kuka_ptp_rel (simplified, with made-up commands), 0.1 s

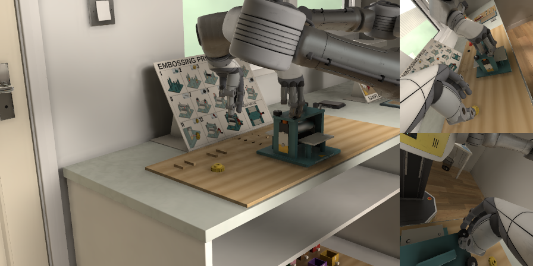R joints 96 33 -71 92 131 -74 -61, 531 79 915, 0 -2 -100, -73 69 -1, 15, tips 16 35 134, 25 68 135, 6 66 134, -11 43 66. L joints 97 90 -85 120 118 -50 -16, 568 285 957, 0 0 -100, -50 87 0, 29, tips 15 -28 134, 25 -73 136, 7 -73 135, -11 -44 72. Torso joints 556. Base. Camera -282 1229 1281, 69 -67 -29, -70 -71 -3

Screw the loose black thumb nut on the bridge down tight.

R: PTP_REL {A1 2.34, A2 3.12, A3 -4.20, A4 5.64, A5 -4.29, A6 9.55, A7 12.72}
R: GRIP(0.4)
R: SET_thumb({thumb_x 0.1, thumb_y 1.3, thumb_z -0.5})
R: SET_index({index_x -0.3, index_y -1.0, index_z 0.2})
R: SET_ring({ring_x 0.0, ring_y 0.5, ring_z -1.0})
L: PTP_REL {A1 0.00, A2 0.00, A3 0.02, A4 -0.07, A5 0.07, A6 -0.05, A7 -0.06}
L: GRIP(28.5)
